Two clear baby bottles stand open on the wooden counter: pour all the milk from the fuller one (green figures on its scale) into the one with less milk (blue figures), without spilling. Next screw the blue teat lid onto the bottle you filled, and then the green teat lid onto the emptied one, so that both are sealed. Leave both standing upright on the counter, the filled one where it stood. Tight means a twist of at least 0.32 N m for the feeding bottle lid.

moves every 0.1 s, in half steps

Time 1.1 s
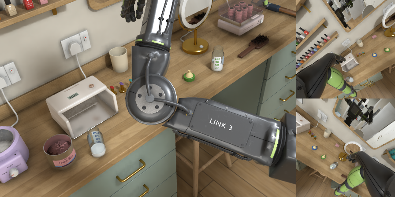C540 R574611500501600500436501577096t515488623i521606624m504606625r487607622l472604602e655603484 L492591432501600500563500423096t515512623i521394624m504394625r487393622l472396602e492594359

R501498499 L501498499
R501502499 L501502499
R500516497e497518500 L501516499e501518501
R500532497e497536500 L502532496e501536501
R502546496e497550500 L502546496e500550500
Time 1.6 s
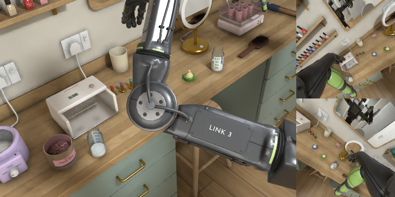C540 R573617500501600499436501577096t515488623i521606624m504606625r487607622l472604602e655607484 L492596432501600500563500423096t515512623i521394624m504394625r487393622l472396602e492598359

R503550497e500552500 L501550499e497552500
R501550499e501548501 L501550499e497548500
R500540500e500538500 L501540499e499540499
R500534497e499536499 L500534497e500538500
R502534496e497538500 L500536497e501540501
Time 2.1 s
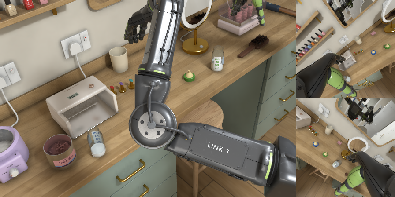C540 R574629500501600500436501577096t515488623i521606624m504606625r487607622l472604602e656619485 L492608432501600500563500423096t515512623i521394624m504394625r487393622l472396602e492610359

R502532496e496538498 L500532497e503538503
R501518499e494528500 L501520499e504526504
L503504497
hold
hold
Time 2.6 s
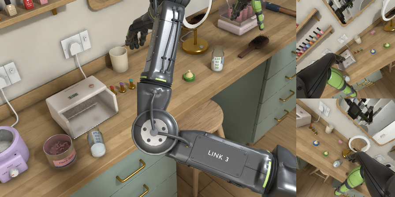C540 R574632500501600500436501577096t515488623i521606624m504606625r487607622l472604602e655624484 L492612432501600500563500423096t515512623i521394624m504394625r487393622l472396602e493615359

hold
hold
R498508507498502507500t500503501i500498501m500499500r500496500l500497502 L487512498510494499500t500497501i500502501m500501500r500504500l500503502e491508479
R494518517494502514500t500515504i500492503m500496501 L476524498518486499500t500485504i500508503m500504501e483520458
R491524525489502521500t500505501i500497501m500498500l500498501 L465534498526482498500t500495501i500503501m500502500l500502501e480536453
R486528529488504525500t500516503i500491502m500494500 L459538497530480497500t500484503i500509502m500506500e482548454
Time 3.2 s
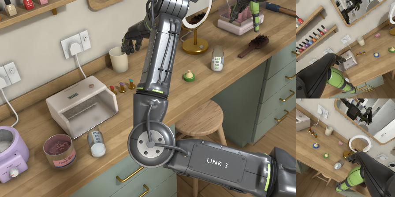C540 R572635503492600495437498577089t515498626i521599626m504603626r488603622l472601604e658628485 L488617432501599511569508428089t515503626i521401626m504397626r488397622l472399604e490619352

R486532532488504525500t500499500i500502500m500500499 L456542497531478495500t500501500i500498500m500500499e483554450
R486532532489504527500t500493499i500505499m500500499 L458542499531478495500t500507499i500495499m500500499
R486532532488504528500m500501500 L459542497533476497500m500499500e490560454
R488534534488504528500 L461542496533476497500
R489534532488506528500 L462542495533476497500
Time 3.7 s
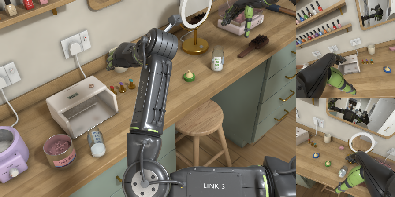C540 R567644512468593485441493580095t515493625i521602625m504602625r487603622l472602604e664637484 L476628433499592540583523449094t515507625i521398625m504398625r487397622l472398604e486634340

R493534531488508528500t500499500 L463542493533476497500t500501500
R496530528488508528500t500499500 L466542491530476497500
R501530527488508525500 L469542488530476497500
R504528524488510525500 L472542485530474497500
R508530523489512527500 L475542482530474497500
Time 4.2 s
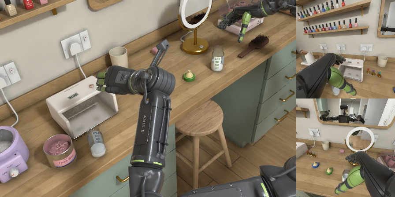C540 R565652520445581478449489585096t515492624i521602625m504602625r487603622l472602604e671646482 L467640432490577563592531478095t515508624i521398625m504398625r487397622l472398604e488645328

R511528520489512527500 L478540480528474498500
R514526517488512525500 L479538478528472498500
R515526516489514524500 L484538477528472498500
R517526515489516524500 L488538473527472497500
R521524513489516524500 L490538469527470497500
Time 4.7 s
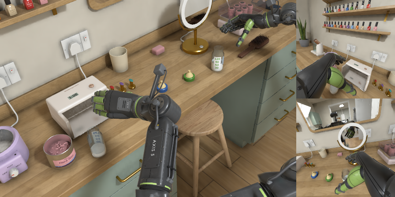C540 R568659525426563479463488592096t515491624i521602625m504602625r487603622l472602604e679652478 L461650426473559576595531509095t515508624i521398625m504398625r487397622l472398604e490653321

R524522511489516524500 L492538469527470497500e509526489
R525522509489516524500 L495538469526470498500
R525522509489518524500 L494536467526470498500
R525522509491518522500 L494538467526470498500
R525522509489516521500 L491538467524470496500
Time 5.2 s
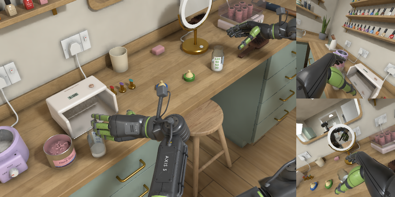C540 R574665529411544487481491598096t515491624i521602625m504602625r487603622l472602604e687656473 L459660418453541578588522542095t515508624i521398625m504398625r487397622l472398604e493662319

R525522506488516522500 L491538467526470495500
R522524506489518524500 L491536467527470497500
R517532506491518522500 L494538467526470498500
R513544507489516521500 L492544471524472496500e526554514
R503554506492510515500 L486560483520476498500e542574518
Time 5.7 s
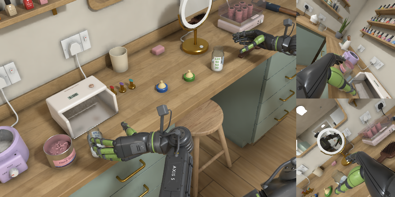C540 R579672532403524497497498600096t515491624i521602625m504602625r487603622l472602604e689669466 L456670410433525571574506567095t515508624i521398625m504398625r487397622l472398604e498673321

R491558503496506507500 L480576494516480499500e552582520
R484550498 L483574502e548568518
R487538498 L487556507e536548512
R493518498 L493528504
L497508500501500499500
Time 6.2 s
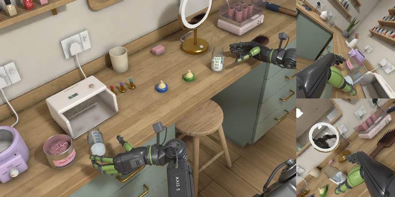C540 R576684532402521499499500600096t515491624i521602625m504602625r487603622l472602604e684678462 L452686411428520566568501574095t515508624i521398625m504398625r487397622l472398604e508688324

hold
L501498499
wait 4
L500496497
R503494497
L500496497
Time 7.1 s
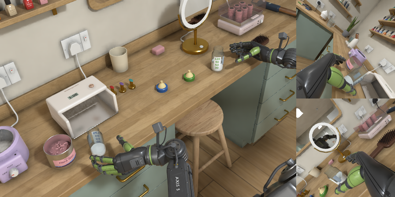C540 R577684532402521499500500600096t515491624i521602625m504602625r487603622l472602604e684678462 L452686411428520566568500574095t515508624i521398625m504398625r487397622l472398604e508687324

hold
R500498497
hold
R487500498t500505500i500489500m500490500r500490500l500494503 L491500505t500490500i500511500m500510500r500511500l500506503
R463504499 L475504520t500491502i500505501m500503500r500506500l500504502e510516529
R445508500t500505500i500497499m500495500r500496500l501495503 L461508534t500499499i500501499m500503500l500499500e521528546
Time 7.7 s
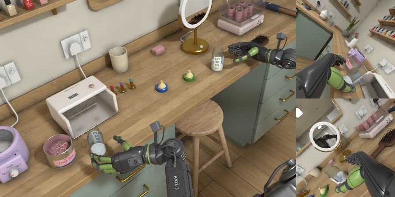C540 R573684532402521499499500600083t515496624i521592626m504594625r488594622l472597606e681680463 L449686413428520566567501574081t515500625i521405626m504404625r488405622l472402606e509689327

R438512498t500505500i500499500m500498500r500498500l501500500e434540497 L455512540t500500499i500502499m500504500r500503500l501500500e521526554
R443510498t500501500m500499500l500498501e435540492 L459510536t500500499i500503500l501505502
R452508499t500507501i500494500m500497500 L469508529t500497500i500504500
R468502498t500503500i500499500m500499500 L480502519t500488501i500507501m500503500
R484500498t500508500i500498500m500498500 Lt500498500i500501500m500501500
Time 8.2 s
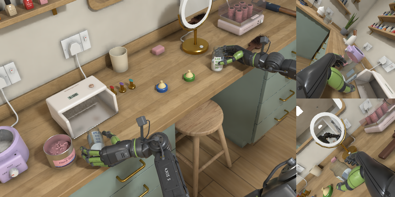C540 R559687532402521499499500600073t515503625i521589625m504591625r488593622l472594607e667688462 L439689421428520566568500574073t515497625i521409626m504408625r488407622l473406607e511692338

Rt500499500i500502500m500501500 Lt500491500i500503500m500503500
Rt500498500i500502500m500501500 Lt500504499i500498499m500499500l500501501
Rm500501500
Ll499500500
Li500499500l500499500
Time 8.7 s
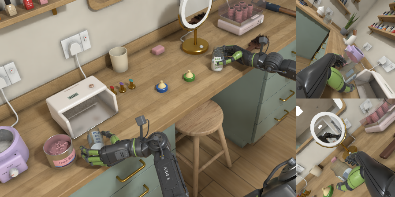C540 R559687532402521499499500600075t515502625i521592626m504592625r488593622l472594607e666688462 L439689422428520566568500574074t515497624i521409625m504408625r488407622l472407608e511691338

R501500499
hold
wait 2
Rt500503500i500496500m500495500r500495500l501495502 Lt500494500i500506500m500505500r500505500l500503501
hold
Rt500503500i500496500m500495500r500495500l500495501 Lt500495500i500506500m500505500r500505500l500508501
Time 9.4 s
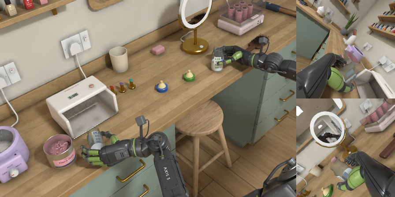C540 R559688532402521499499500600069t515504625i521589626m504588625r488589622l473590609e666688462 L439689422428520566568500574066t515493624i521413625m504412625r488411622l472409608e511691338

Rt500503500i500496500m500495500r500495500l500496500 Lt500495500i500506500m500505500r500505500l500508501
Rt500503500i500496500m500495500r500495500l500496500 Lt500495500i500505500m500505500r500505500l500506500
Rt500503500i500496500m500495500r500495500l500495500 Lt500495500i500505500m500505500r500505500l500505500
Rt500503500i500496500m500495500r500495500l500495500 Lt500496500i500505500m500505500r500505500l500505500
Rt500503500i500495500m500495500r500495500l500495500 Lt500496500i500505500m500505500r500505500l500506500
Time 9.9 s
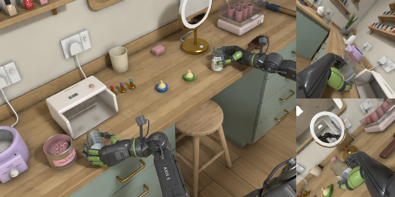C540 R559688532402521499499500600058t515508625i521583626m504580625r488581622l473582609e666688462 L439689422428520566568500574052t515487624i521421625m504419625r488419622l472420609e511691338

Rt500503500i500495500m500495500r500495500l500495500 Lt500496500i500505500m500505500r500505500l500505500
Rt500504500i500495500m500495500r500495500l500495500 Lt500496500i500505500m500505500r500505500l500505500
Rt500504500i500495500m500495500r500495500l500495500 Lt500501500i500501500m500505500r500505500l500505500
Rt500504500i500495500m500500499r500495500l500495500 Lt500493499i500503499m500502499r500506500l500502500
Rt500500499i500494500m500501500r500495500l500495500 Lt501478496i500509498m500504498r500504500
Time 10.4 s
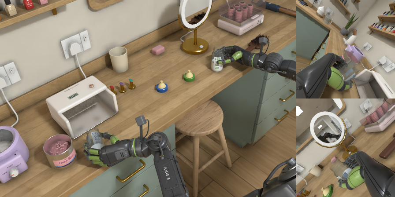C540 R559688532402521499499500600048t515512625i521575626m504575626r488573622l473574609e666688462 L439689422428520566568500574045t515486624i521426625m504425626r488426622l472428609e511691338

Rt500502500i500499500m500498500r500496500 Lt503464491i500516497m500507498r500504499
Rt501516498i500493498m500494499r500498499 Lt503463489i499517496m500509498r500506499
Rt502531494i500487497m500491498r500497499 Lt502463488i499520495m500511497l500502500
Rt503539489i499482495m500490497r500495499 Li499521495m500512497l500503500
hold
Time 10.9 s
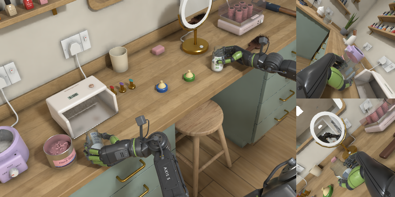C540 R559688532402521499499500600044t516515624i521573625m504574625r487572622l472571609e666688462 L439689422428520566568501574041t517481624i521427625m504425625r487426622l472429609e511691338

Rt502538489i499479494m500487496l500498500 Lt501464488
hold
hold
hold
R501486499 L500482500
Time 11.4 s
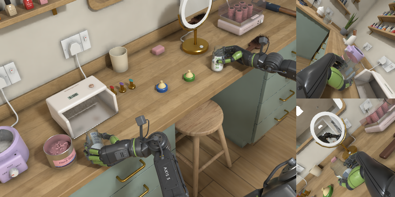C540 R559688532402521499499500600043t516515624i520573625m503574625r487572622l472569609e666688462 L439689422428520566568501574041t517482624i520427625m504425625r487426622l472430609e511691338

R501472499 L506466503t500464488r501506498
R500452500 L526460519501508501500
R499442499501500501500 L553468538501518501500t500470489i500519494m501512497r501506499l500503500
R489434494507494502500t500537489r501494498 L571482552499524501500t499481493i500506499m500507499l502507499e504504507
R476436489511488500500 L579492560499528501500t502478492i500505499r500504500l501503500e507504510
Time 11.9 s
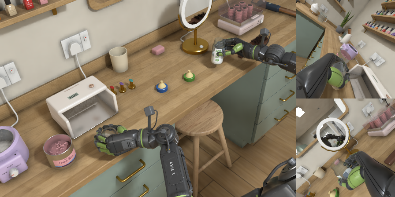C540 R558676532402521498498499600043t516515624i520573625m503574625r487571622l472569609e666684465 L449682429435520573575501566006t516464620i520447620m504438622r488429621l471429609e511692339

R464452488516484499500 L582496563501528501500t502477491i500504499m500505499r500504499e511508514
R457472486518482499500 L583500565501528501500i500505499e512510516
R454486483520480501500 L582500563500530500500e512510519
R452490482520478501500 L580496562499530501500e511506520
R452494482520478501500 L582498563500528503500e512506524
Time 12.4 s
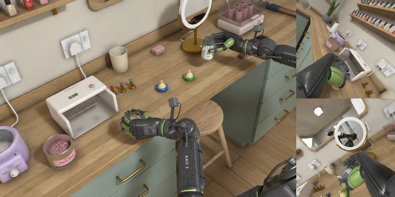C540 R547670528403522487483484597043t516515624i520573625m503574625r487571621l472569609e663673474 L469682445454520587589502546006t517464621i520447621m504439623r488428621l471428609e514694344

R454492486520480501500 L582500563501528501500e512504527
R455494485520482501500 L582502563500530500500e512504530
R457494483521482499500 L582500563500530500500e512504530
R457496480521480499500 L582500563500530500500e513502534
R458494482521480499500 L582500563500528503500e512498536
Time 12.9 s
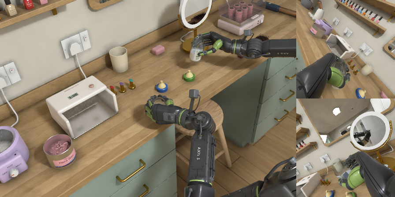C540 R534669523407526472464464586043t515515624i520573625m503573625r487571621l472569609e653654483 L494683465481520596598503519006t517464621i520447621m504439623r488428621l471428609e518695353

R462496480524484499500t499538489m501487497r501495499 L580500562500528503500e512498539
R468496478525486501500 L580498562500528500500e512496539
R478498480527490502500 L580500562500530500500e513494540
R486494483527494505500 L579498560499530501500e513490543
R495498483527498505500 L575500559499528501500e513490543
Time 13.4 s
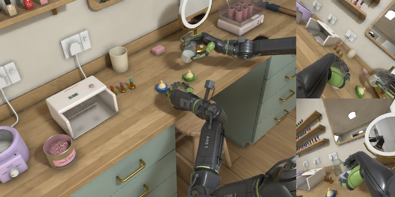C540 R527669519410532469456445571043t514515624i520573625m503574626r488572622l472569609e644652483 L517684483507520598600504492006t517464621i520447621m504439623r488428621l471428609e521694363

R502498482527498505500t505540488i500477494m501485496r500495499l500497500 L569502556500524500500e514488541
R503500480528500506500 L558508547500520500500e515490536
R503498483528500506500 L544512535500516500500e512494527
R502498482528500506500 L525518518500510500500
R503496480528500506500 L508518503t502476490i500506498m500504499
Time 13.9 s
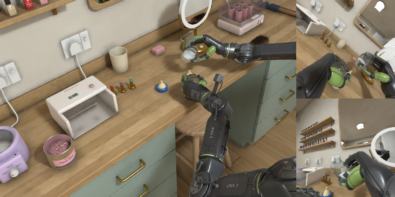C540 R527669515409534477459427554043t516515624i521573625m504573626r487571622l472566609e645657482 L531686494523520595597505476006t517464621i520447621m504439623r488429621l471428609e525692372

R503498483522500506500 L501524499
R503502489520500506500 L500526500
R500500492517498503500 L500526500
R499502493513500502500
L501526499
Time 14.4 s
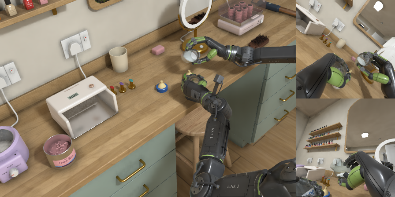C540 R528669511407533482462416540043t517515624i521573625m504573626r487571622l472566609e646660481 L531686494523520595597506475006t520464621i521448621m504438624r488428621l472429609e525692372

R501500499501500501500
hold
hold
hold
hold
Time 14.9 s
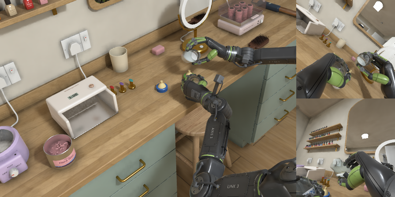C540 R528670511407533483463416539043t517515624i521572625m504573626r487571622l472566609e646660481 L531686494523520595597506475006t520464621i521448621m504438624r488428621l472429609e525692372

hold
R497498500
hold
R499500501
hold
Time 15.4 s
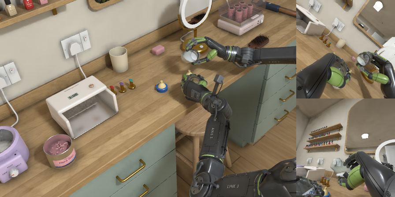C540 R528670511407533483463416540043t517515624i521572625m504573626r487571622l472566609e645660481 L531686494523520595597506475006t520464621i521448621m504438624r488428621l472429609e525692372

hold
hold
L503508503493500501500
L504494504483500505500
L504492510477500508500i499504498
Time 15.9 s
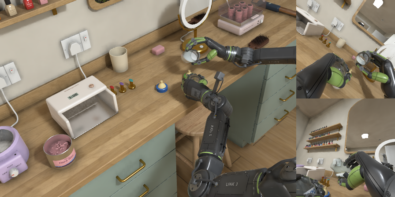C540 R528670512407533483463416540043t517515624i521572625m504573626r487571622l472566609e645660481 L531686495523527593596506474006t519464621i521448621m504438624r488428621l472429609e524690373

L504494510473500509500
L507498510469500510500e488456539
L505500511464500512500
L504502516464500512500
L505506514464500512500
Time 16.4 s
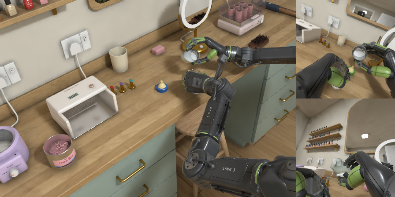C540 R528670512407533483463416540043t517515624i521572625m504573626r487571622l472566609e646660481 L532687499519555581596508472006t518464621i520448621m504439624r487428621l471429609e522679383

L505508511467500512500
L504506510471500510500
L501504507480500508500
L501502504487500504500
L500502500493500501500
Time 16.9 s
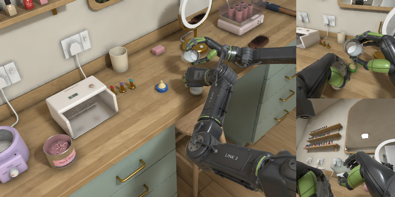C540 R528670512407533483463416540043t517515624i521572625m504573626r487571622l472566609e646660481 L533690501514573567595509470006t518464621i520448621m504439624r487428621l471429609e525673392

L500502497
Lt502477490i500503499l502503500
hold
hold
L499502499t501488496i500502500m500502499r500502500l501501500
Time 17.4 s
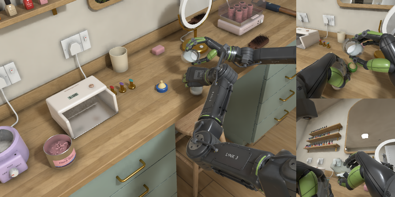C540 R528670512407533483463416540043t517515624i521572625m504573626r487571622l472566609e646660481 L533691501514574566595509470006t519464621i520448621m504438624r488428621l471429609e525672392

Lt499500500i500501500m500501500r499500500l499500500
Lt499502500i500498500m500498500r500498500l500498500
L500502497500500500500t499503500i500496500m500495500r500495500l500495500
Lt499510501i500485502m500487500r500490500l501490500
Lt498528502i500467503m500477501r500483501l500483499
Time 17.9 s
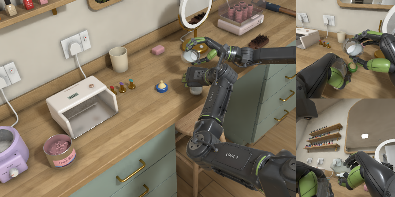C540 R528670512407533483463416540043t517515624i521572625m504573626r487571622l472566609e646660481 L533691501514574566595509470019t518471622i520440622m504432624r487423621l471423610e525672392

L501502499t498533502i500463502m500473501r501480500l500481497
R500496497 Lt498523501i500477501m500480501r500485500l501489497
Li501490501r500494499l502495498
Lt499502500l501497499
Lr500501500
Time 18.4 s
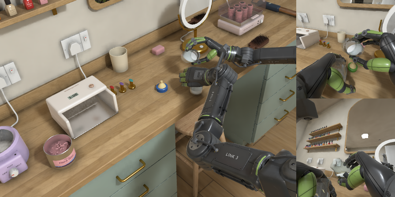C540 R528670512407533483463416540043t517515624i521572625m504573626r487571622l472566609e646660481 L533691501514574566595509470083t515502624i521404625m504404625r487403621l472404606e525672392

hold
hold
hold
hold
hold
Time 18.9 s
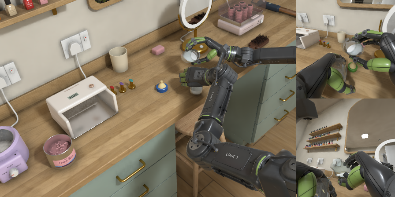C540 R528670512407533483463416540043t517515624i521572625m504573626r487571622l472566609e646660481 L533691501514574566595509470083t515502624i521404626m504404625r487404622l472403606e525672392

L500496492504500499500
L499490482511500495500
L497486473520498492500e478520468
L494484470526498489500
L495490472532500487500
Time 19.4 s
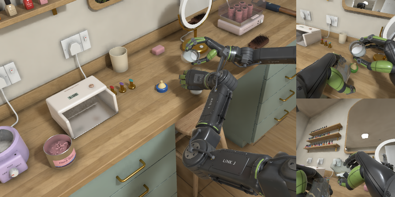C540 R528670512407533483463416540043t517515624i521572625m504573626r487571622l472566609e646660481 L533689497517565574596508472083t515502624i521404626m504404625r487404622l472403606e521676386

L495498477534500484500
L495502483536498485500
L496504487536498485500
L496506487533498485500e511538465
L496504487532500487500e512534469
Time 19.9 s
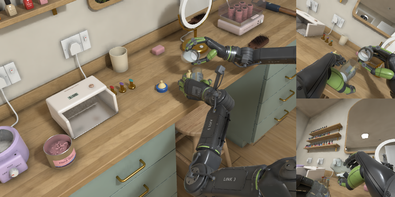C540 R528670512407533483463416540043t517515624i521572625m504573626r487571622l472566609e646660481 L532689494523536590597503475083t515502624i521404626m504404625r487404622l472403606e522688374

L496502490526500489500e516528476
L497502491520498492500e517522484
L499500493511498495500e513514490
L499500496506500497500
hold
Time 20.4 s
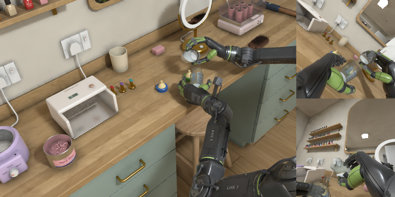C540 R528670512407533483463416540043t517515624i521572625m504573626r487571622l472566609e646660481 L531689493524520595597501475083t515502624i521404626m504404625r487404622l472403606e525693370

hold
hold
L500496500t500494500i500504500m500505500r500505500l500504502
L497496503
Lt500494500i500504500m500505500r500505500l500504502
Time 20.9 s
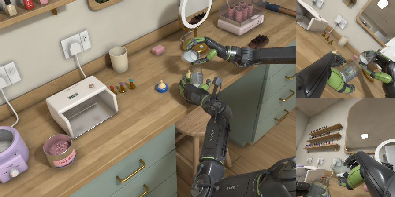C540 R528670512407533483463416540043t517515624i521572625m504573626r487571622l472566609e646660481 L531689493524520595597501475075t515498624i521407626m504408625r487408622l472406607e525693370

L499498499t500494500i500504500m500505500r500505500l500504502
Lt500494500i500504500m500505500r500505500l500505501
Lt500495500i500504500m500505500r500505500l500505501
Lt500495500i500504500m500505500r500505500l500505500
Lt500495500i500504500m500505500r500505500l500505500
